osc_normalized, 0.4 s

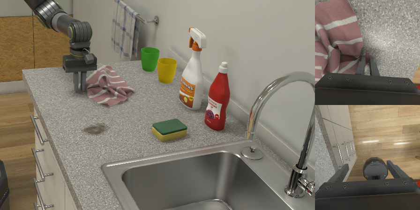R 612 114 1051, 0 0 -100, 0 -100 0, 110. L 534 474 924, 1 0 -100, 1 -100 0, 12. Camera 1968 67 1643, -79 40 -46, 41 91 9

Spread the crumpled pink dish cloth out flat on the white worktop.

[0.000, 0.000, 0.000, 0.000, 0.000, 0.000, -1.00, -0.024, 0.015, 0.066, 0.005, 0.000, -0.033, 0.98]
